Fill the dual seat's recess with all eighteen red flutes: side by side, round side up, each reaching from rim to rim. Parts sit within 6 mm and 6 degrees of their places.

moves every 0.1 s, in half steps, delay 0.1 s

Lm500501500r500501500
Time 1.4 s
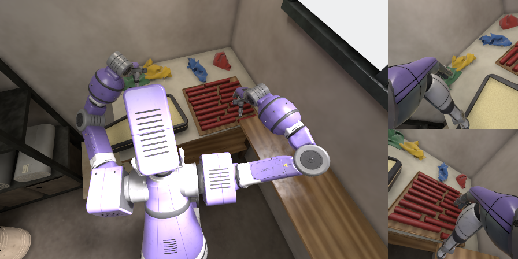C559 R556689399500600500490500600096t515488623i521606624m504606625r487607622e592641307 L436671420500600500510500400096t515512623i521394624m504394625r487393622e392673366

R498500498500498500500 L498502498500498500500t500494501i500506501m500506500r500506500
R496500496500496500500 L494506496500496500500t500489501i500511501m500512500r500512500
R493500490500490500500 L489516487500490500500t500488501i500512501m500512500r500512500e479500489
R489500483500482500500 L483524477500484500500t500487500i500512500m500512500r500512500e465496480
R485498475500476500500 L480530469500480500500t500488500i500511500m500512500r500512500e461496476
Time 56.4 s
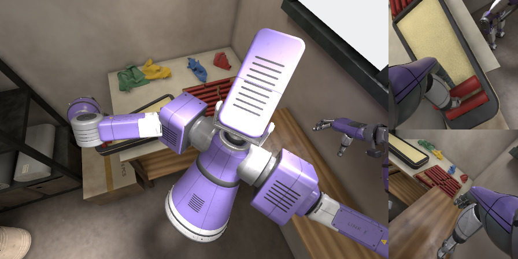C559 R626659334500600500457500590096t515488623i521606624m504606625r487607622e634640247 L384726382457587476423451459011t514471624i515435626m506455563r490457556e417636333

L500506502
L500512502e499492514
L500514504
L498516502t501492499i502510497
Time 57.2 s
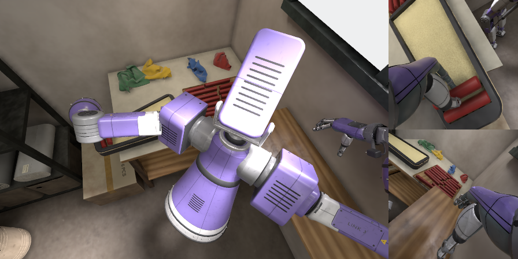C559 R626659334500600500457500590096t515488623i521606624m504606625r487607622e634640247 L384732382457587477424451458011t514472625i516436625m506455563r490457556e417636336

L502510502
hold
hold
hold
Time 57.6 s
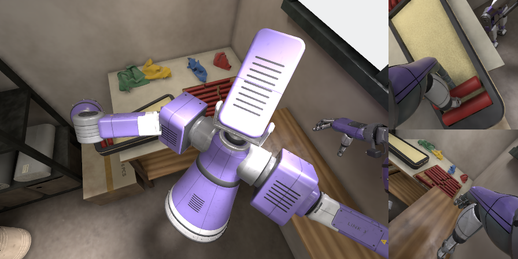C559 R626659334500600500457500590096t515488623i521606624m504606625r487607622e634640247 L384733382457587477424451458011t514472625i516436625m506455563r490457556e416637336

L500498500t501495499i500504499
L500494500t501500500i500501500
L500492500t500501500i500499500
L500494500t500502500i500499500
L500496500t499502500i500498500
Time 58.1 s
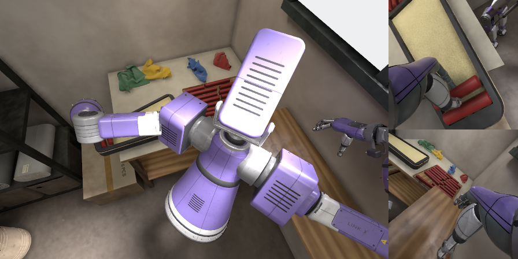C559 R626659334500600500457500590096t515488623i521606624m504606625r487607622e634640247 L384732382456587477424451458013t515473625i516435626m506455563r490457556e417636336

Lt500503500i500497500
Lt500503500i500496500m500500502r500501502
Lm500500506r500501505
Lr500503506
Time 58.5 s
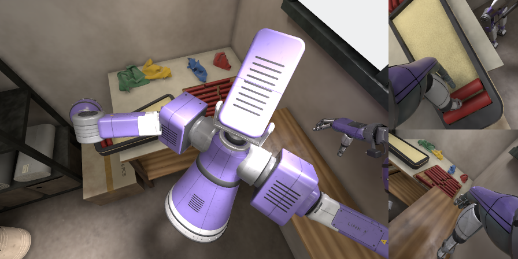C559 R626659334500600500457500590096t515488623i521606624m504606625r487607622e634640247 L384732382457587477424451458018t514476625i516432626m506455563r490458556e417636336

Lm500500506r500502506
Lm500500503r500501505
L498500498i499500500m500500502
L496498496m500500502
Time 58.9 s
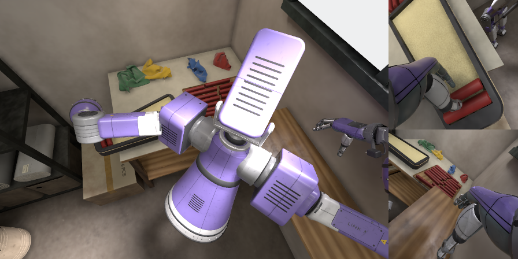C559 R626659334500600500457500590096t515488623i521606624m504606625r487607622e634640247 L384732382457587477424451458019t514477625i516430626m506456571r490460564e417636336

L492498494t501499500m500500502r500500501
L492498496m500500502
L492500498m500500502
L492500496
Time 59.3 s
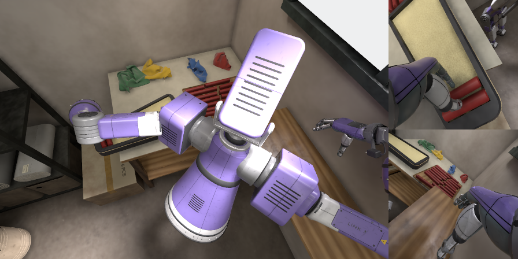C559 R626659334500600500457500590096t515488623i521606624m504606625r487607622e634640247 L383731381457587477424451458019t515477625i515430626m506456572r490460566e417636335

L492502496
L494500496m500500501
L496500498
hold
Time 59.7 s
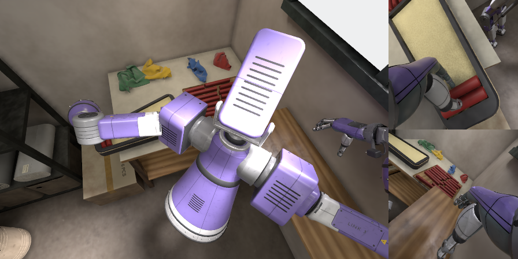C559 R626659334500600500457500590096t515488623i521606624m504606625r487607622e634640247 L382732381457587477424451458019t515476625i515430626m506456574r490460566e417637335

hold
hold
L500496500e500492506
L502490502
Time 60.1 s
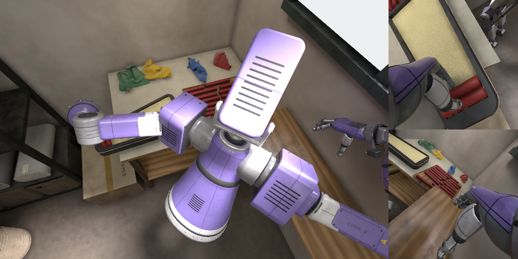C559 R626659334500600500457500590096t515488623i521606624m504606625r487607622e634640247 L381731381457587477424451458018t515476625i515430626m506456574r490460566e417636335

L504484502
L506478504
L506468504
L506460504
